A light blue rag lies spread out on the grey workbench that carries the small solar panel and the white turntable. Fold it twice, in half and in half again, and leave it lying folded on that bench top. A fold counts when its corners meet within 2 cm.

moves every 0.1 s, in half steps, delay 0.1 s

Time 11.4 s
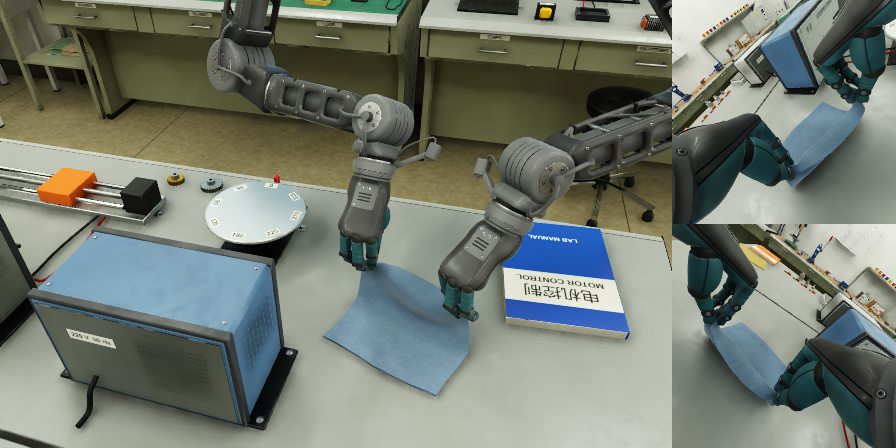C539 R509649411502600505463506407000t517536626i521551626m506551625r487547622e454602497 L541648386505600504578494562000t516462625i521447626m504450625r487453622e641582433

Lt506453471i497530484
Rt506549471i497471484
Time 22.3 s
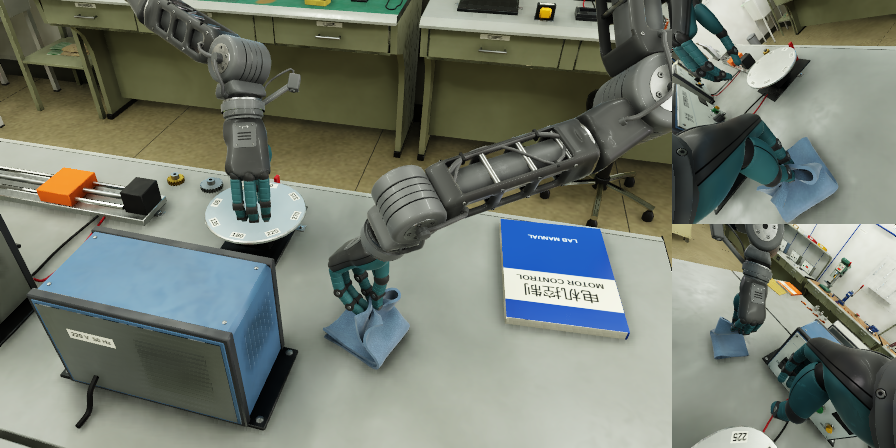C539 R468630425500600500508500400029t515525624i521569625m504569625r488569621e409568520 L507652393519597487578477441000t515464626i521450626m504452625r487453622e599583413

L465550528493500490500
L479538517495502496500
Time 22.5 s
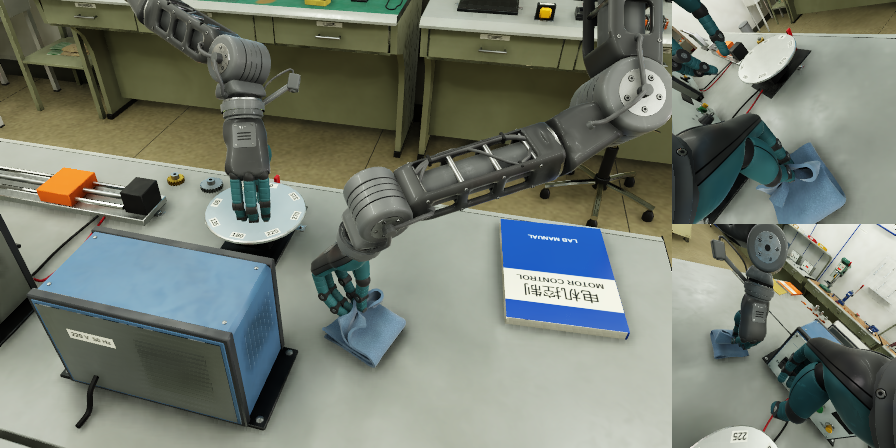C539 R468630425500600500508500400029t515525624i521569625m504569625r488569621e409568520 L503658397524596483576471443000t515464626i521450626m504452625r487453622e592584414

L490522507
hold
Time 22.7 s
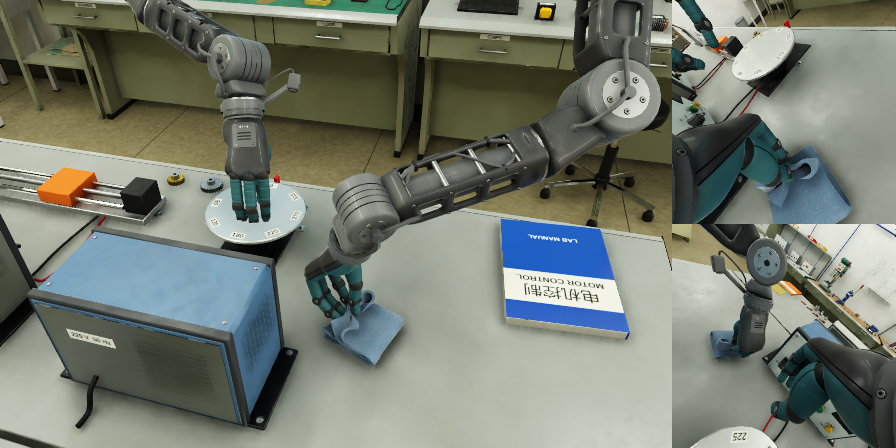C539 R468630425500600500508500400029t515525624i521569625m504569625r488569621e409568520 L501661398525595481576469442000t515464626i521450626m504452625r487453622e588585416

hold
hold
Lt505456476i497524487m501509494r500496500
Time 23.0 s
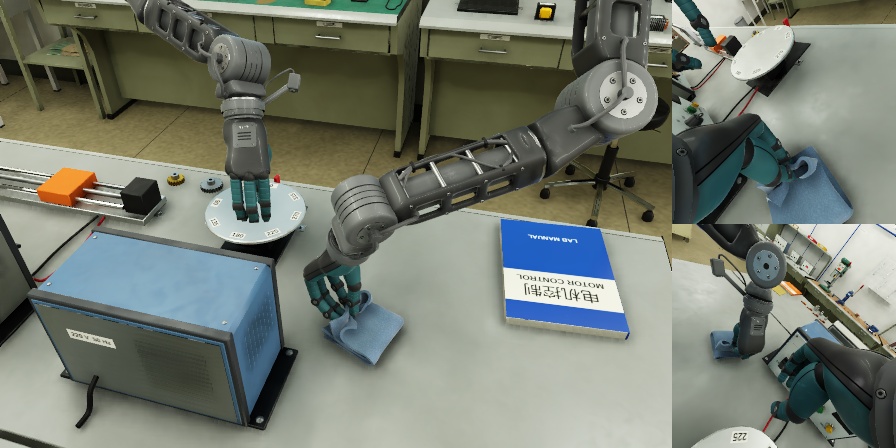C539 R468630425500600500508500400029t515525624i521569625m504569625r488569621e409568520 L501662398524595481576469442000t515464626i521450626m504452625r487453622e587585416

Lt502480491i499500499m500491500r499484502
Lt500514499i500475502m500470502r499468502
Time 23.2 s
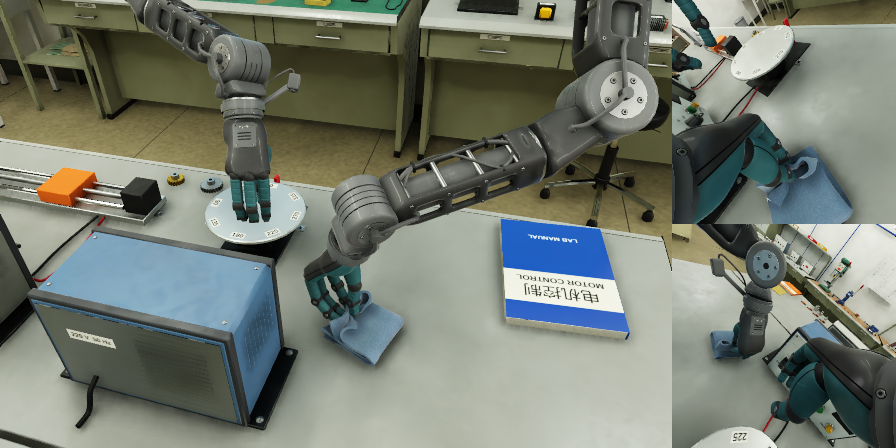C539 R468630425500600500508500400029t515525624i521569625m504569625r488569621e409568520 L501662398524595481576469442000t515463625i521448626m502451624r487448622e587585416

Lt500529500i500472500m501466502r498469501
Lt500536500i500470497m502475499r502483498
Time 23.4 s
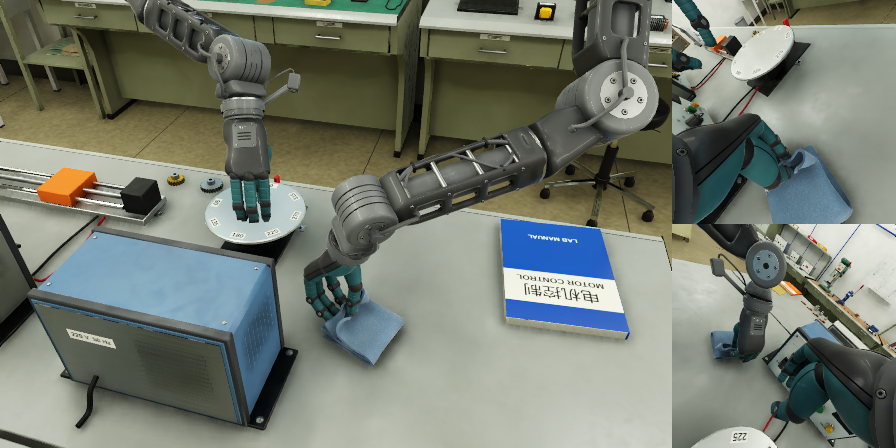C539 R468630425500600500508500400029t515525624i521569625m504569625r488569621e409568520 L501662398524595481576469442029t515472625i521430627m503427627r486425624e587585416

Lt500519499i500485497m502488498r502491497
Lt500505499i500494499m501496499
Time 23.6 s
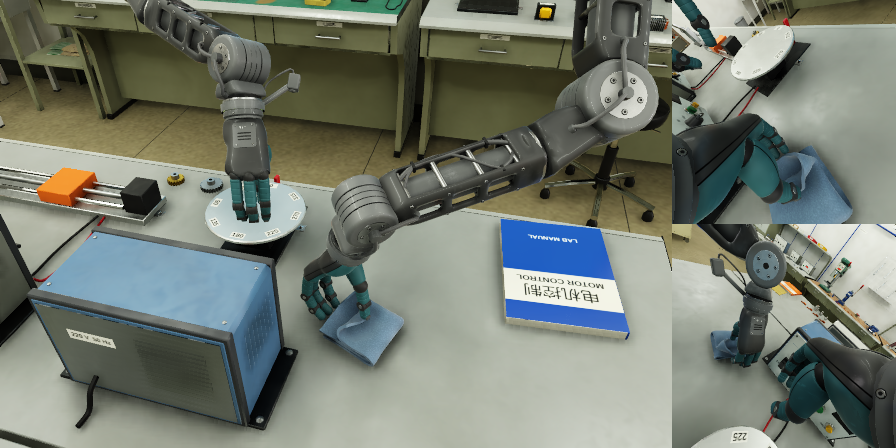C539 R468630425500600500508500400029t515525624i521569625m504569625r488569621e409568520 L501662398524595481576469442060t515492624i521416625m504417625r487419622e587585416

Lt500499500i500500501m500499500
Lr500498500
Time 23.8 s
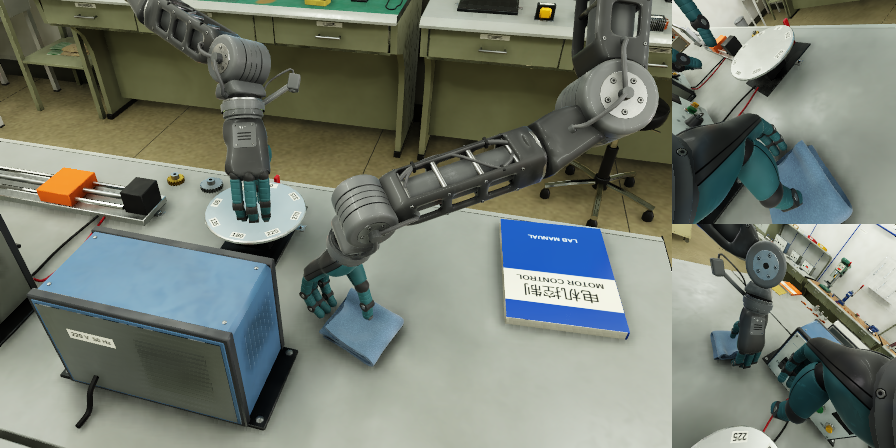C539 R468630425500600500508500400029t515525624i521569625m504569625r488569621e409568520 L501662398524595481576469442060t515491624i521415625m504416625r488416621e587585416

L500498500t500499500i500501500
L499488502
L497472503501498498500
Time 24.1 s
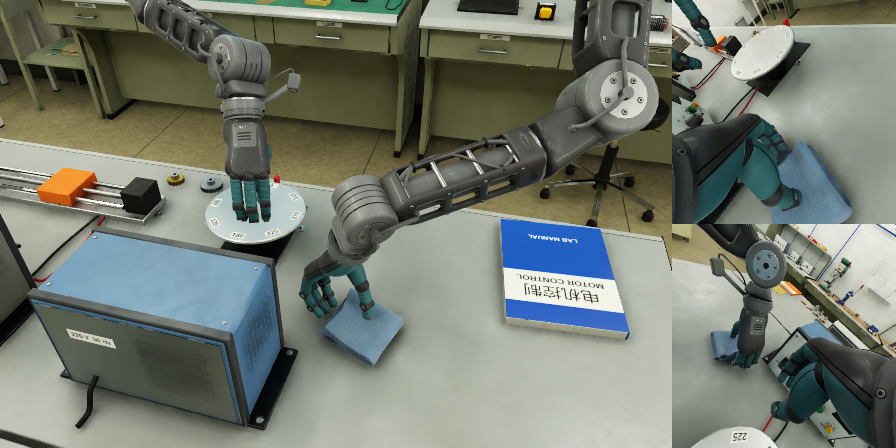C539 R468630425500600500508500400029t515525624i521569625m504569625r488569621e409568520 L501662398524595481576469442060t515491624i521416626m504416625r488416621e588585416

L494452504502498501500
L495432502503498503500
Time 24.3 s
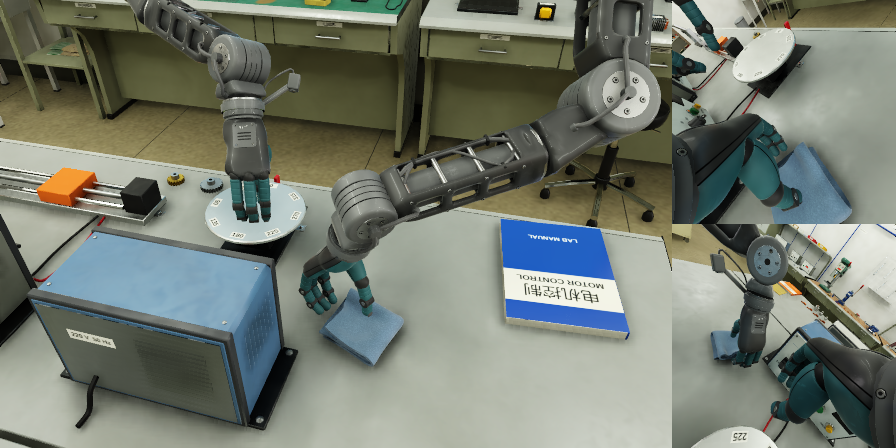C539 R468630425500600500508500400029t515525624i521569625m504569625r488569621e409568520 L500658399525595482576469443059t515491624i521416625m504416625r488415621e588584415

L503424497508500510500
L517430488514500517500
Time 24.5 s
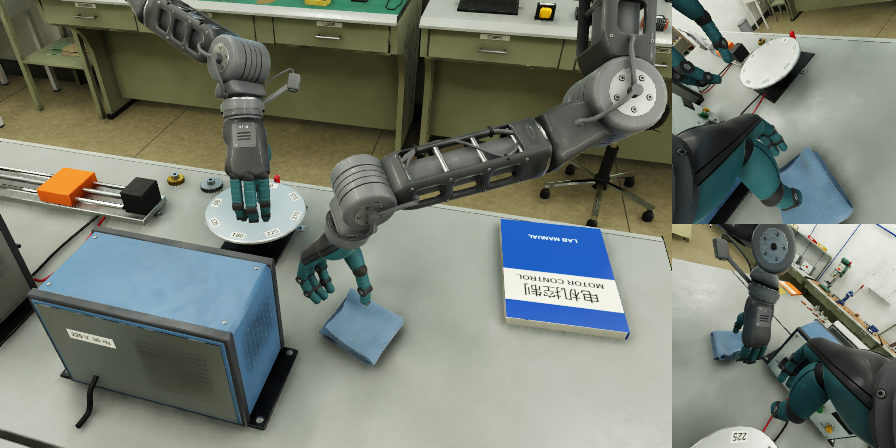C539 R468630425500600500508500400029t515525624i521569625m504569625r488569621e409568520 L500652399524596482577471443059t515491624i521416625m504416625r488415621e590584414

L526440481518500523500
L529448480520500524500
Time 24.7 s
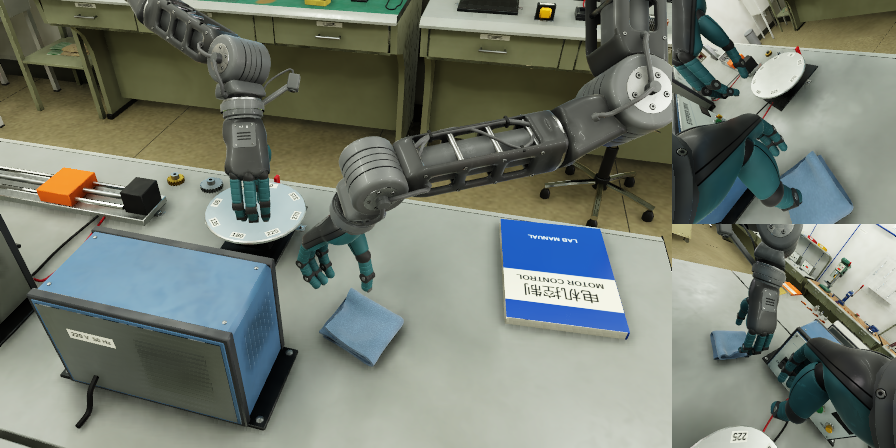C539 R468630425500600500508500400029t515525624i521569625m504569625r488569621e409568520 L502643398516598488579481441059t515491624i521416625m504416625r488415621e597583412

L525458483517500521500
L518468484512500517500
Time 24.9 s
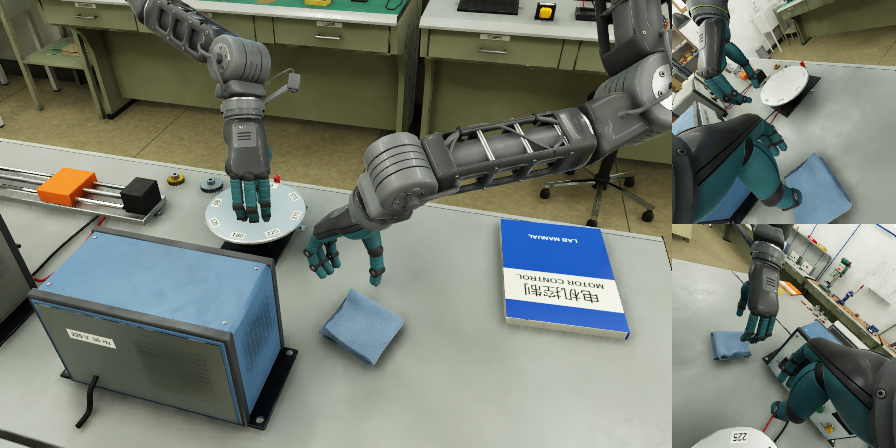C539 R468630425500600500508500400029t515525624i521569625m504569625r488569621e409568520 L504638396507600495580492440059t515491624i521416625m504416625r488415621e602582412

L511480490508500510500
L506492496
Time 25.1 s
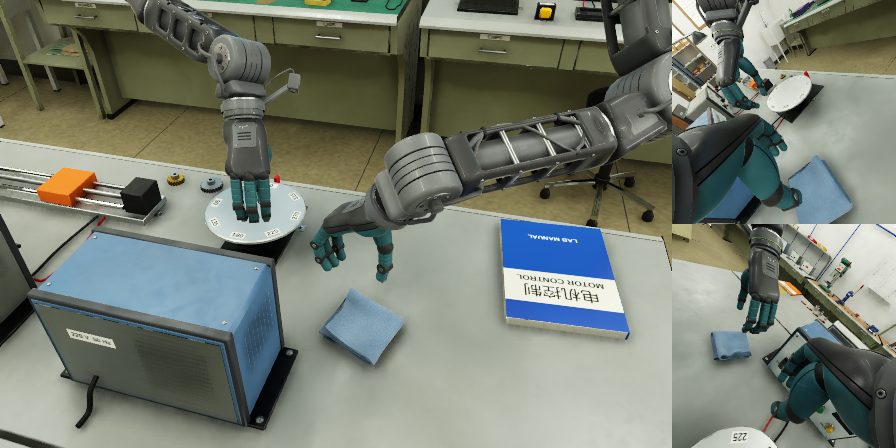C539 R468630425500600500508500400029t515525624i521569625m504569625r488569621e409568520 L506635395502600498580497440059t515491624i521416625m504416625r488415621e604582413

hold
L499500502
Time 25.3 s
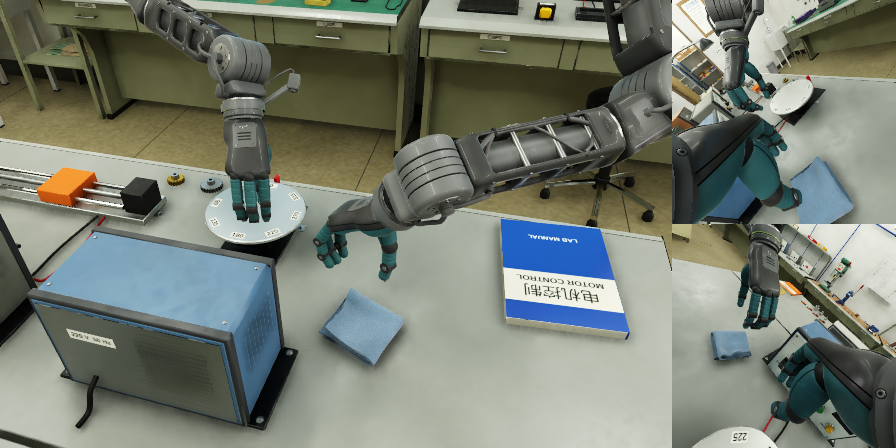C539 R468630425500600500508500400029t515525624i521569625m504569625r488569621e409568520 L506634394500600500580500440059t515491624i521416625m504416625r488415621e605582413

hold
hold
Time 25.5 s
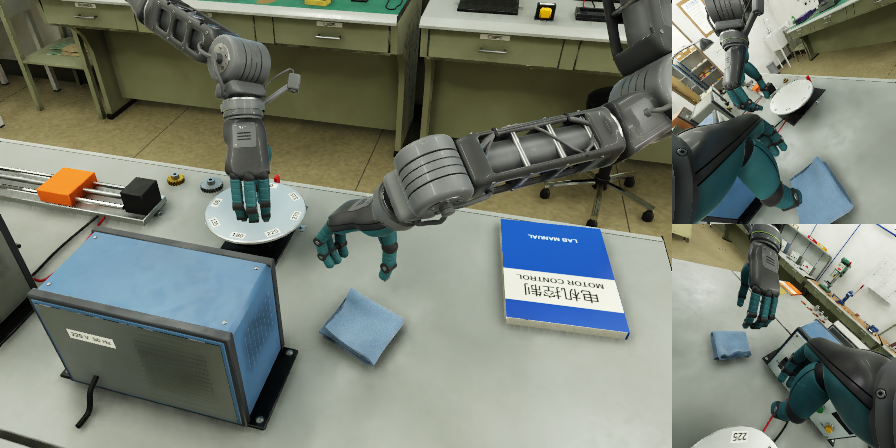C539 R468630425500600500508500400029t515525624i521569625m504569625r488569621e409568520 L506634395501600500580500440059t515491624i521416625m504416625r488415621e605582413

hold
hold
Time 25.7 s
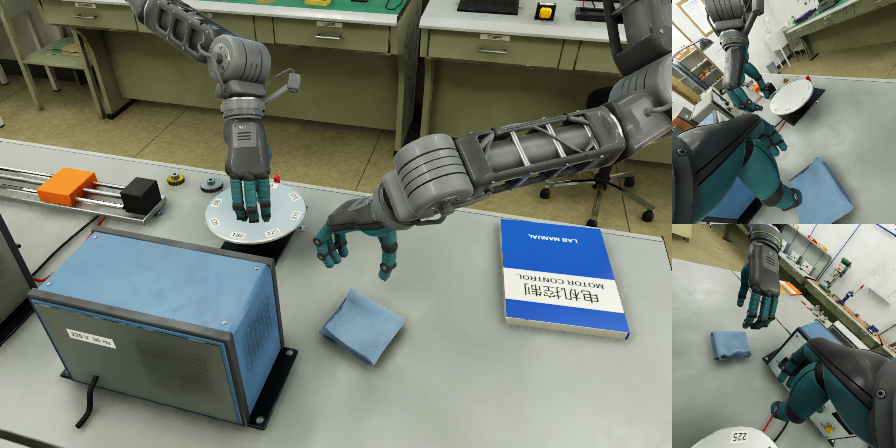C539 R468630425500600500508500400029t515525624i521569625m504569625r488569621e409568520 L506634395501600500580500440059t515491624i521416625m504416625r488415621e604582413

hold
hold
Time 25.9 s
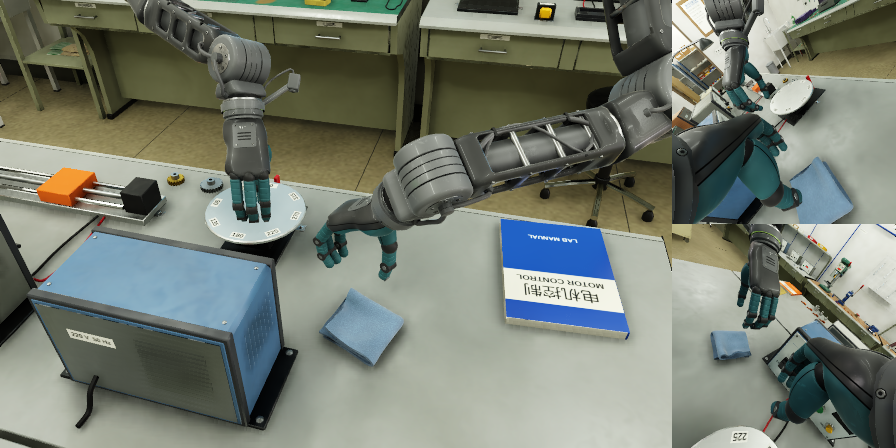C539 R468630425500600500508500400029t515525624i521569625m504569625r488569621e409568520 L506634395501600500580500440059t515491624i521416625m504416625r488415621e604582413

hold
hold
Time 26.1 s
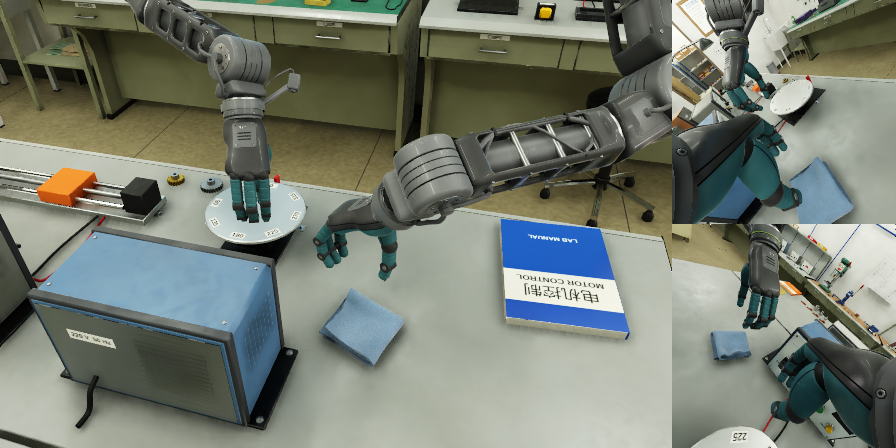C539 R468630425500600500508500400029t515525624i521569625m504569625r488569621e409568520 L506634395501600500580500440059t515491624i521416625m504416625r488415621e604582413

done
